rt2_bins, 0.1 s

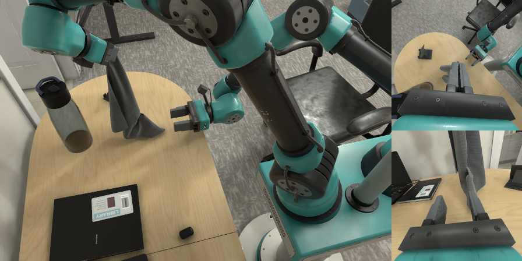R 356 454 106, -1 100 1, 100 1 0, 48. L 380 602 383, 46 -55 -69, -77 -64 -1, 2. Camera -286 546 862, 60 -15 -78, -24 -97 0

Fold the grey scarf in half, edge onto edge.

0 120 132 128 128 128 131 125 119 127 128 128 128 127 255
